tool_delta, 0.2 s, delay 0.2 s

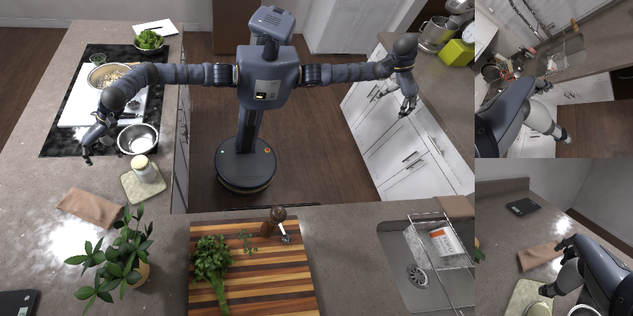R -412 706 418, 11 95 -30, -92 -1 -39, 55, tips 15 -1 124, 15 94 126, 6 44 74, -10 40 66, -21 39 60. L 664 620 666, 0 100 0, -50 0 87, 96, tips 15 12 123, 21 -106 124, 4 -106 125, -13 -107 122, -28 -104 102. Camera 965, 6 85 53, 100 -7 0

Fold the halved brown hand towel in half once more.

R497484484503499497499t500501500i500500500m500500500r500500500l501500499 L500500500
